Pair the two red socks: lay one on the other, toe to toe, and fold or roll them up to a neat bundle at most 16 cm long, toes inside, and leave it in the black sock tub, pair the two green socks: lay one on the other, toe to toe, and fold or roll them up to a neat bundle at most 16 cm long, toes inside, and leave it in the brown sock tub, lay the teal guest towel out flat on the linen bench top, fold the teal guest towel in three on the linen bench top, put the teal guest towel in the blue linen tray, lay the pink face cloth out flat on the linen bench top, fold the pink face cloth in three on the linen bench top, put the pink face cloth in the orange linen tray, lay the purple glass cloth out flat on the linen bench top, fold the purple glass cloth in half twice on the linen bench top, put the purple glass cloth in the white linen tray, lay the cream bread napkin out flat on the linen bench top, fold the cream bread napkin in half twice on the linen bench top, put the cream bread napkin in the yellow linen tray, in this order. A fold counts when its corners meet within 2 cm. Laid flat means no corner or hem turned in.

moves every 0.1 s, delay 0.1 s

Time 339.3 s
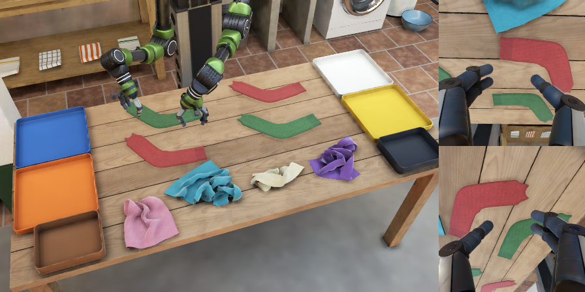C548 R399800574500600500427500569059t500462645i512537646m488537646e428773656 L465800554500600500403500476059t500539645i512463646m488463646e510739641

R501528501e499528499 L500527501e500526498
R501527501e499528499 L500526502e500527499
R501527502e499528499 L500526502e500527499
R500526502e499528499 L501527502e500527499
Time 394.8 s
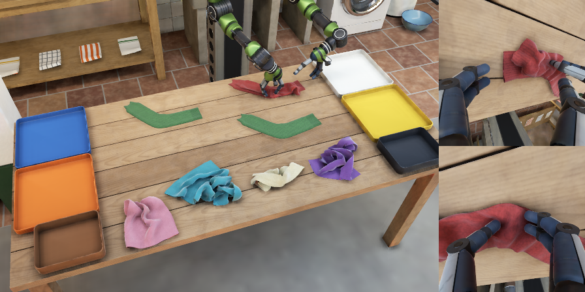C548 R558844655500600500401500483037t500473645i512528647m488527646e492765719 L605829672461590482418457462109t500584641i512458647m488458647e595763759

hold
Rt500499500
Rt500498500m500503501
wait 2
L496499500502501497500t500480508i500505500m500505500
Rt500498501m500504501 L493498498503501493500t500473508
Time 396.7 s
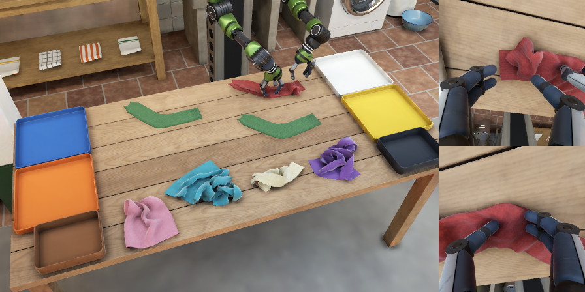C548 R558844655499600500401499483040t500471646i512528647m488529647e492765719 L595827668499600499408499461049t500537645i512471646m488471646e586764758

Lt500501500i500494501m500494501
Lt500501500
hold
Rm500501500 L499500500t500496500i500505500m500505500
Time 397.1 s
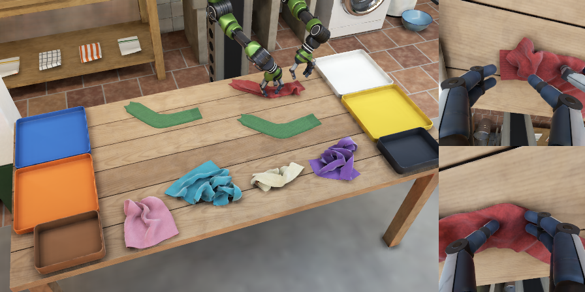C548 R558844655499600500401499483040t500471646i512528647m488529647e492765719 L595827668500600499408499461050t500535645i512467647m488467647e586764758

R499502501500500498500 L497499498499502503500t500488501i500512500m500512500
R498501501500500496500m500500501 L494498496498503507500i500512500m500512500
R497500501501500493500m500500501 L491497494496504513500t500488500i500512500m500513500
R497500501501500491500t500498500 L488496492495505517500t500496499i500503499m500503499
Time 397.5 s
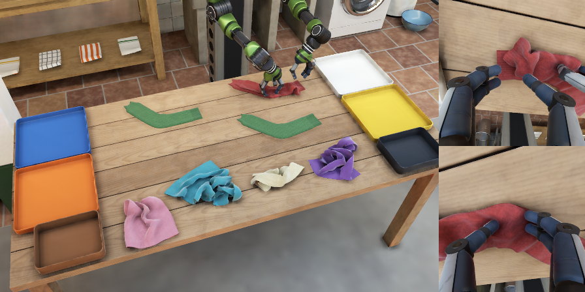C548 R558844655502600500401502483041t500471646i512528647m488529647e492765720 L594827667495600498407495463030t500525646i512477647m488477647e587763757

R497500501502500490500 L486496490494506520500t500486495i500511497m500511497
R497499501502500489500t500501499 L486495489493506521500t500496500i500503500m500503500
R498499501502500488500t500502500 L486496489493506521500t500488496i500510497m500510497
R498499501501500488500 L486495488493506520500t500502502i500500501m500500501
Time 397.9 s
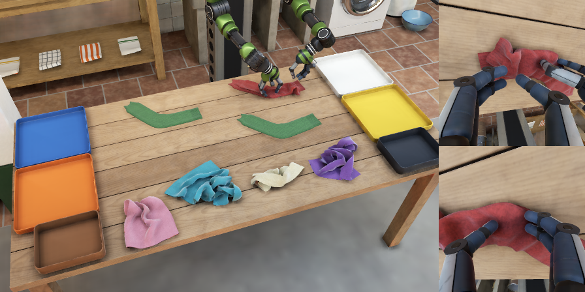C548 R557843654512599502402512483041t500470645i512528647m488528647e489766721 L589826664474596493408473470013t500515644i512485646m488485646e589762753

R498499501501500490500m500500501 L489496490494505517500t500494498i500505498m500506498
R499500501501500493500m500500501 L491496493495503513500t500486494i500512496m500512496
Rm500500501 L495498497497502508500t500499500i500501500m500501500
R500501502500500497500m500501500 Lt500508504i500495503m500494503
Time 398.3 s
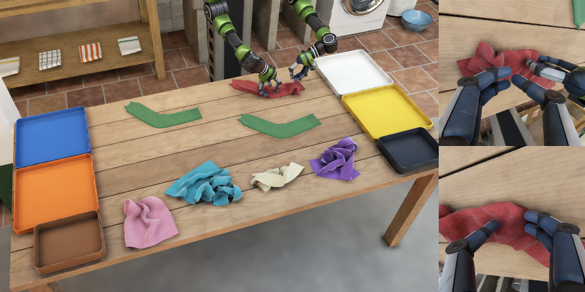C548 R557843654522598504404522484040t500471646i512528647m488527647e488766721 L585825660457589488414455477000t500505640i512493643m488494643e593759748

Rm500501500 L499499500
L499499501500500501500m500495502
Rm500501500
hold
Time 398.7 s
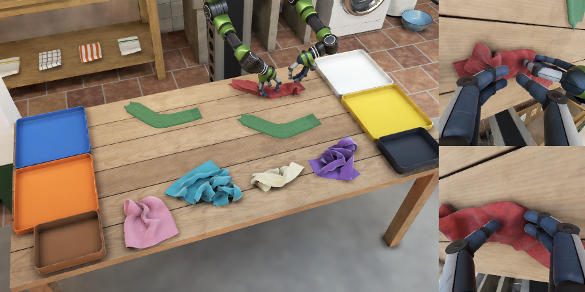C548 R557843654523597504404524484039t500471646i512528647m488527647e487766722 L585824660454588488415453478012t500515646i512486647m488486647e593759747

L500500501
L498503500
L497508499
Ri500500501m500502501 L496513499
L496518500
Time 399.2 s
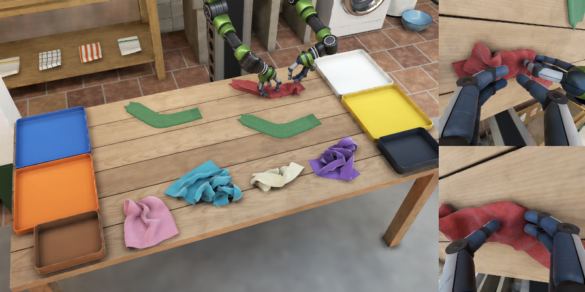C548 R557843654523597504404524484039t500471646i512528647m488527646e487766722 L584825660454588488415453478013t500516646i512486647m488486647e593759747

L499521501
L501522502
Ri500500499 L504523504500499500500
L506522505500497500500
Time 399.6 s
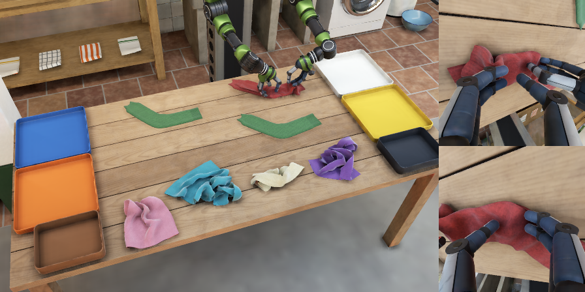C548 R557842654523597503404524484039t500471646i512528647m488527646e487766722 L584832660454588488415453478013t500516646i512486647m488486647e594757744

L508521506500495500500
L509520508500494499500
L511516511500492499500
L514512514500491499500
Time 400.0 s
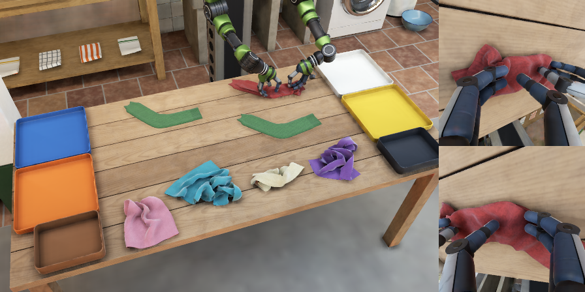C548 R557843654523597504404524484039t500471646i512528646m488527646e487766722 L586839661455588486416453474013t500516646i512486647m488486647e596756743

Ri500500501 L516506516500490500500
Rm500502501 L516503517500489500500
L516501518500489500500i500499500
L516500518500490500500
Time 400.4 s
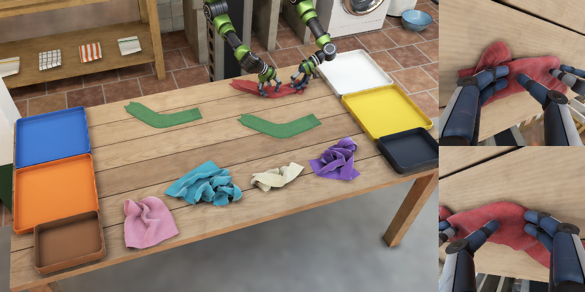C548 R557842654523597504404524484039t500471646i512528647m488527646e487766722 L591842665457588482419453465012t500516646i512487646m488486647e595760750

Rm500503501 L514494515501492498500i500498500m500499500
R499501501i500501500 L511488511502494495500
L507482507503496494500i500498501
L504478504503498493500
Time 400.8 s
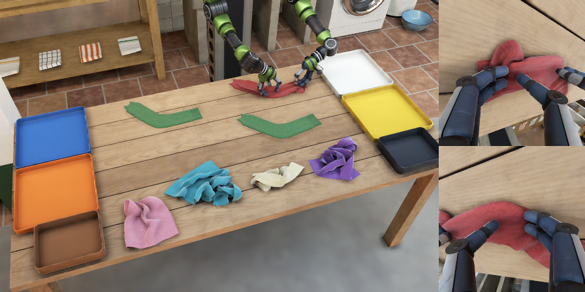C548 R557842654523597504404524484039t500471646i512527647m488528647e487766722 L595841670460589478422455457013t500516646i512486646m488486646e593763759

L502476502504500492500i500500501
L501476501505502489500i500501500
L500477501507503487500
L500479500507504486500
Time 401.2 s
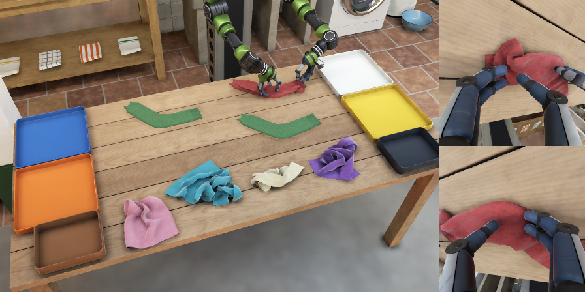C548 R557842654524597504404524484039t500471646i512527647m488527647e487766722 L597834671469593482419464455013t500516646i512485647m488485647e590765763

L499482500507503488500
L499487500506503490500
L499491501
L500495501502501496500
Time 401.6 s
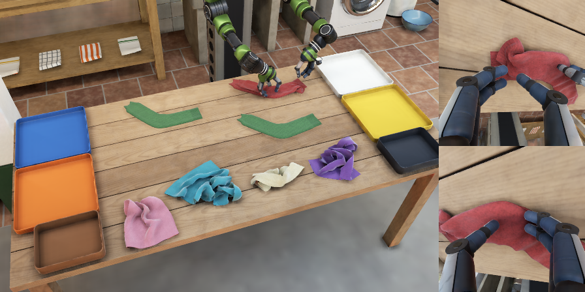C548 R557842654524597504404524484039t500471646i512527647m488527647e487766722 L597828671481598490413479455013t500516646i512485647m488485647e588765763

Ri500502500
Rm500504501
hold
hold
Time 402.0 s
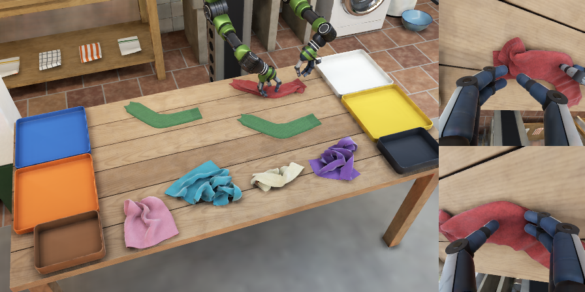C548 R557842654524597504404524484040t500471646i512528647m488527647e487766722 L597827671485599492412483456013t500516646i512485647m488485647e588765762

R499498502500501501500t500493500i500508500m500511500 L496500498500503499500t500508500i500492500m500492500
R499495502500502502500i500510500m500513500 L493500495500507498500t500516500i500484500m500484500
R499490502499503503500i500510499m500513500 L489501491501513497500t500520500i500480500m500480500
R499486502499503504500i500504500m500509500 L487501489501516496500
R499484502499504505500i500499500m500502500 L486502489501519495500m500491500
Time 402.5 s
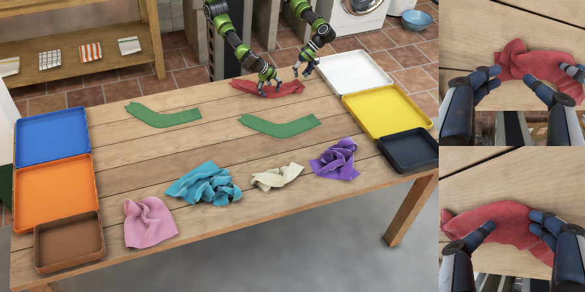C548 R557841655522598503403522486055t500465646i512536646m488537647e487766723 L596827670486599494409484462040t500529646i512472647m488472647e588764760

R498483503499505505500m500496500 L487503490501520495500
R497484503500506506500i500497500m500494500 L489504491501520495500
R496484504500507506500 L492504492501519495500
R491483506500510505500 L495506494501518496500
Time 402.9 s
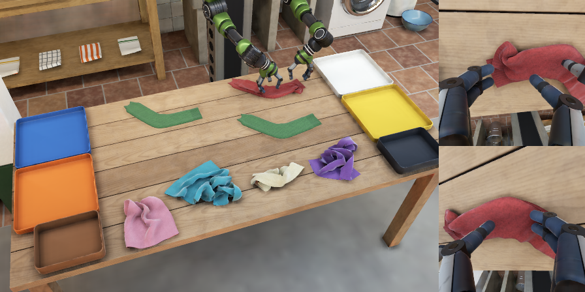C548 R556836655516599501402516490055t500464646i512536646m488537647e486767725 L592829666490600498402490482055t500537646i512464647m488464647e588762753

R484482509500513505500 L497508495500516497500
R477483512500515505500m500499500 L498510495500513498500
R473485513500515504500 L499511496500512498500
R471487515500515504500 L499512497500511498500
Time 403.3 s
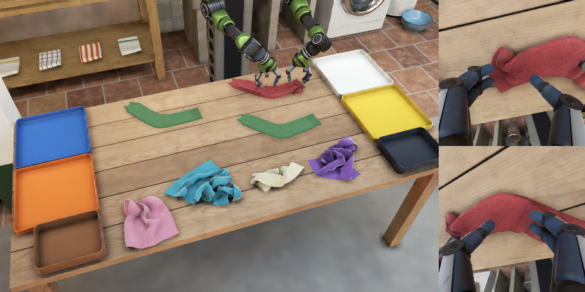C548 R552831657511599500401511503053t500464646i512535646m488535647e483768731 L591831664494600500400494500056t500537646i512464647m488464647e589759746

R471490515500515504500 L500512498500510498500
R471493516501516504500 L500513499500508499500
R471496516501517504500 L500514500500506499500
R471498517501519504500 L499515501
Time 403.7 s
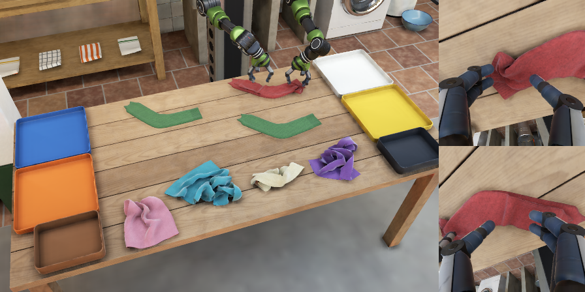C548 R543828661506600499402506520053t500464646i512535646m488535647e477768740 L591835663496600501401496511056t500537646i512464647m488464647e589757741

R472499517501520504500 L499516502
R473499517501519503500 L499515501
R476499516501518503500 L500514501
R480499513500515502500 L500512501
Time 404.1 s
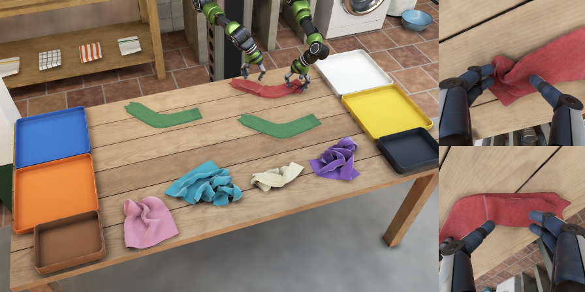C548 R533827666502600499408502540053t500464646i512535646m488535647e472768748 L591841663496600501401496514056t500537646i512464647m488464647e590755739

R485499510500511502500 L500509501
R491499507500507501500 L500505501
R495499504
L500501501
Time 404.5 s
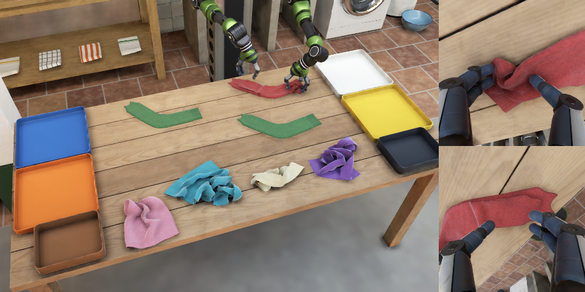C548 R528827670500600499415500553053t500464646i512535646m488535647e469767754 L591844663496600501401496514056t500537646i512464647m488464647e590754737

Li500499500
Lt500501499i500499499
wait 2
Li500499500
Lm500499500
L499501501
hold
Lt500500501
Lm500499501
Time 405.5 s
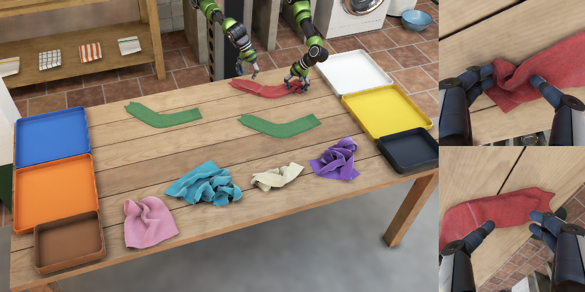C548 R527827670500600500416500554053t500464646i512535646m488535647e469767754 L591844663497600501401497514057t500538645i512464646m488464646e590754737

Li500500501
hold
L500501501i500489500m500490500
Li500480500m500479500
Lm500481500
L500501501500500500500i500486500m500485500
Li500489500m500489500
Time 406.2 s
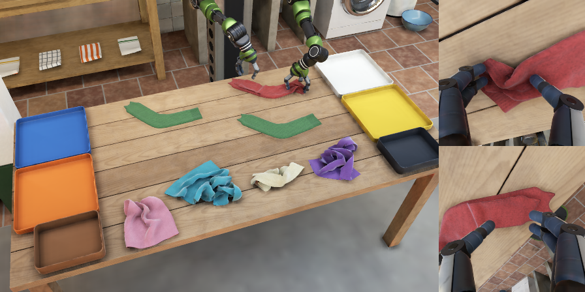C548 R527827670500600500416500554053t500464646i512535646m488535647e469767754 L591844663497600501401497514071t500538646i512449647m488450647e590754737

L500501502i500491500m500491500
Li500491500m500491500
Li500492500m500492500
Li500494500m500492500
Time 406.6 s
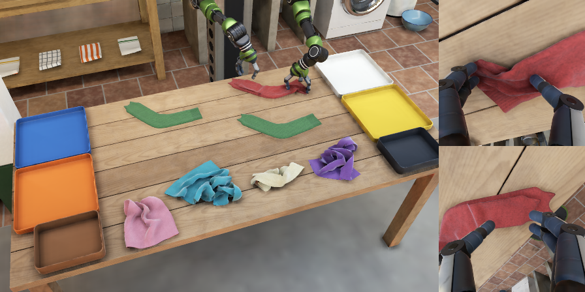C548 R527827670500600500416500554053t500464646i512535646m488535647e469767754 L591844663497600500401497514082t500538646i512437647m488439647e590754737

hold
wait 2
L500501502500498500500
L500501503500496499500
L500500505500492499500
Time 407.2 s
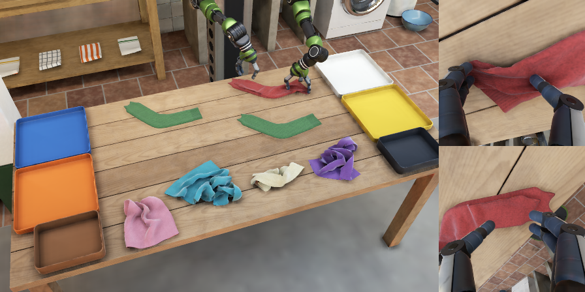C548 R527827670500600500416500554053t500464646i512535646m488535647e469767754 L591844663497600500401497514088t500537646i512432647m488432647e590754737

L500500506500489499500
L500500506500487499500
L500500506500487499500
L500500506500487499500
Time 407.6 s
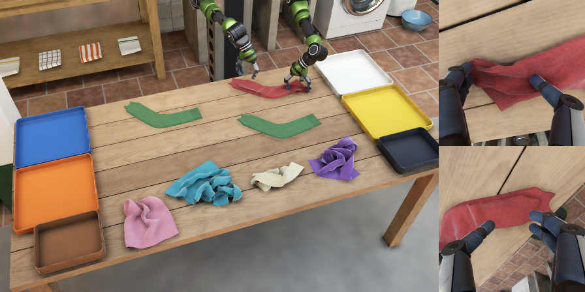C548 R527827670500600500416500554053t500464646i512535646m488535647e469767754 L591844664498600500400498504089t500538646i512432647m488431647e589756741

L500500506500486499500
L499500506500486499500
L499500506499486499500
L499500506500486499500
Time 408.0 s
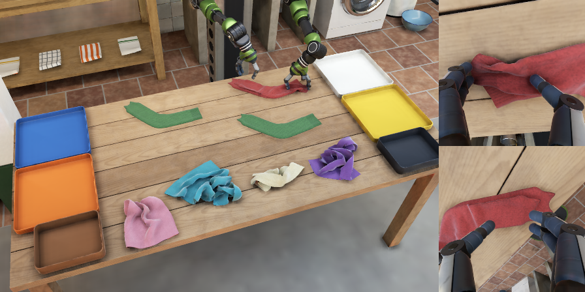C548 R527827670500600500416500554053t500464646i512535646m488535647e469767754 L591844665499600500401499489089t500538646i512432647m488431647e588759746

L499500505500487499500
L499500505500487500500
L499500504500488500500
L499500504500490500500
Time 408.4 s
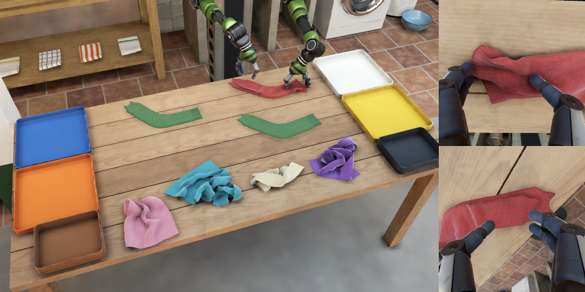C548 R527827670500600500416500554053t500464646i512535646m488535647e469767754 L590844667499600500403499475089t500538646i512432647m488431647e587761751

L499500503500493499500
hold
hold
L500500501500499500500
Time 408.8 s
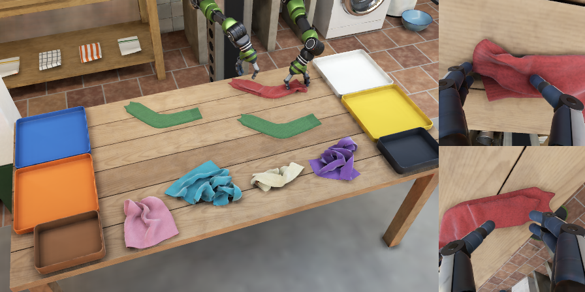C548 R527827670500600500416500554053t500464646i512535646m488535647e469767754 L590844668499600500406500466089t500538646i512432647m488431647e586762753

hold
hold
R502506503500498500500 L500493501
R505512505500495500500 L500485501
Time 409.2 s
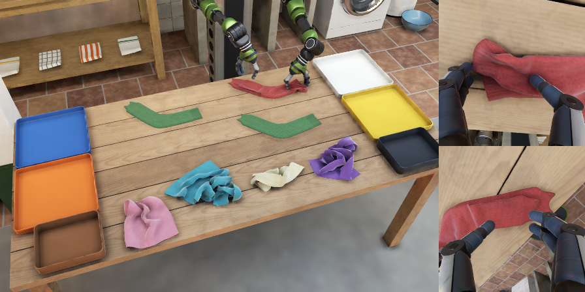C548 R527827670500600500416500554053t500464646i512535646m488535647e469767754 L590844668499600500406499465089t500538646i512432647m488431647e586762754

R507517507500493500500 L500479501
R508517507500493500500 L500478501
R506512506500495500500 L500483501t500499500
R504506503500497500500
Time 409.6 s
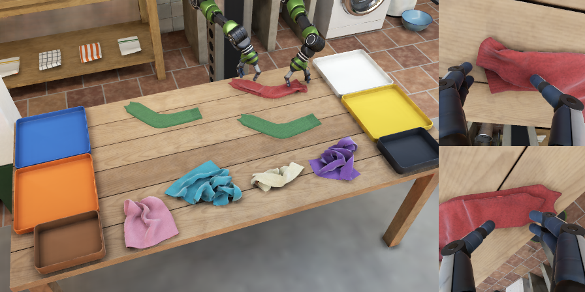C548 R530832672499600500412500548053t500464646i512535646m488535647e469767754 L590838668499600500406499465089t500538646i512432647m488431647e586763755

hold
hold
hold
R500500501t500504500i500496500m500496500 L501497505499500502500t500495500i500503500m500503500
Rt500505500i500495500m500495500 L504495509497499505500t500488500i500511500m500510500
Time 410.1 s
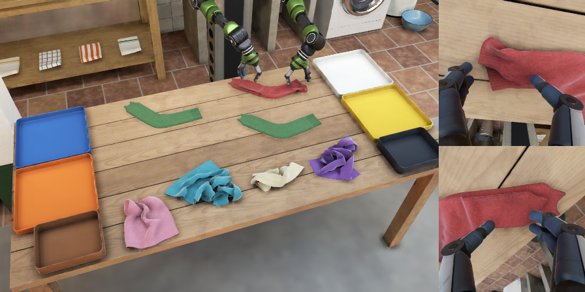C548 R530833672499600500411500546053t500464646i512535646m488535647e469767753 L590837668499600500406500465088t500537646i512432647m488431647e586763756

R500501502t500505500m500495500 L507493515496499510500t500488499m500510499
R501502502t500501500i500499500m500499500 L510492518494498515500t500487499i500510499m500510499
R501504502t500509498i500494499m500493499 L510493520493498518500t500488499i500510499m500510499
R501505501t500502500i500497500m500498500 L509495521493498519500t500495500i500511500m500512500
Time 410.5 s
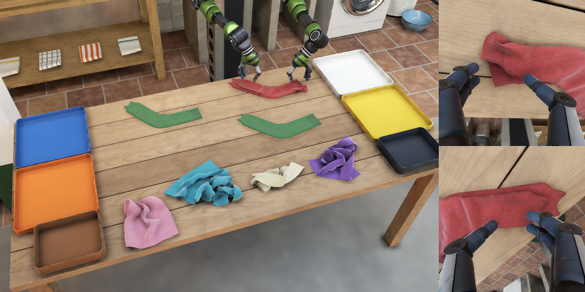C548 R530834672499600500411500546044t500469646i512530646m488530647e469767753 L592835671491599496407490464065t500525645i512443647m488442647e586764760

R500507501t500508498i500494499m500494499 L505499519493498520500t500496500i500512500m500512500
R500509500t500498501i500500501m500501501 L501504518493499519500t500497500i500512500m500513500
R500513500m500501500 L499511515493499518500i500512500m500512500
R500515500t500496501 L498516511493499516500i500512500m500512500
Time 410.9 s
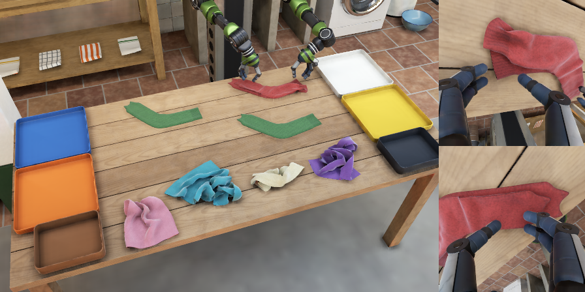C548 R531836673499600500411499546034t500475645i512526646m488526646e469767753 L593834677470595488413467464044t500517645i512456647m488456646e588766765

R499516501i500501500 L499520507495499511500i500512500m500512500
R499516501 L499520504i500512500m500512500
R499514501 L499517502i500512500m500512500
R499511501 L499514502i500512500m500512500
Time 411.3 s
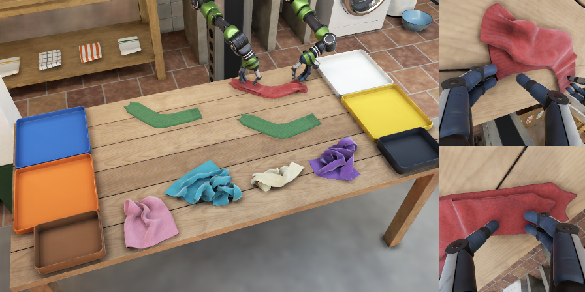C548 R531841672499600500411499546040t500471646i512528647m488528646e470767752 L593840680457588482418453466028t500515645i512470647m488470647e590765764

Li500512500m500512500
Lt500492498i500504499m500505499
Lt500500501i500501501m500503500
Lt500495498i500504499m500505498
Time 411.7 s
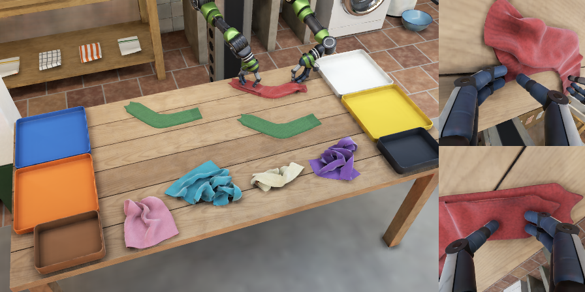C548 R531844672499600500411500546040t500471646i512528647m488528646e470767751 L593843680457588482419453466013t500514645i512485646m488483647e591765763

Lt500488495i500511497m500512496
Lt500503501i500500501m500502501
Lm500498502
hold
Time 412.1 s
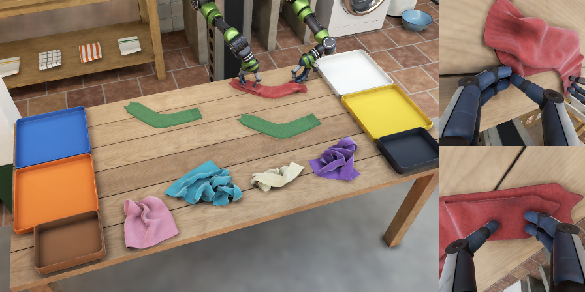C548 R531844672499600500411500546040t500471646i512528647m488528646e470767751 L593844680457588482419453466000t500506642i512491644m488490644e591765763

Li500497501
Li500497501
Lt500501500i500497501
R498500502 Li500497501
R496500502t500501500m500501501 Li500496501
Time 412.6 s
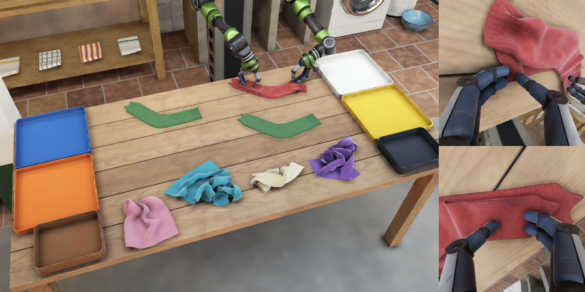C548 R531844672499600500411500546040t500471646i512528647m488528646e470767751 L593843680457588482419453466012t500515646i512487646m488486647e591765763

R493500503
R490500504 Li500496501
R489500504
R488500505i500501500 Li500496501
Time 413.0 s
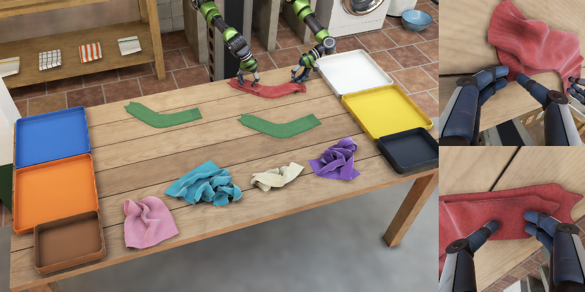C548 R528844673499600500411500546039t500471646i512528647m488528647e469767753 L593843680457588482419453466012t500516646i512486646m488486647e591765763

R489500505
R489500505
R491500504 Li500496502
R493500503
